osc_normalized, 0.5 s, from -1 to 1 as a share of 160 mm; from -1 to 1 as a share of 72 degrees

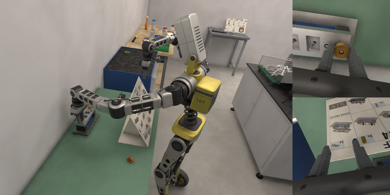R 366 4 302, 0 0 -100, -42 91 0, 44. L 534 451 100, 0 0 -100, -33 94 0, 28. Base. Camera -248 1038 910, 41 -73 -55, -83 -54 9

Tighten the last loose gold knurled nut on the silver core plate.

[0.000, 0.000, 0.000, 0.000, 0.000, 0.000, 0.20, 0.000, -0.001, -0.001, -0.001, 0.000, 0.084, 0.22, 0.000, 0.000, 0.000]
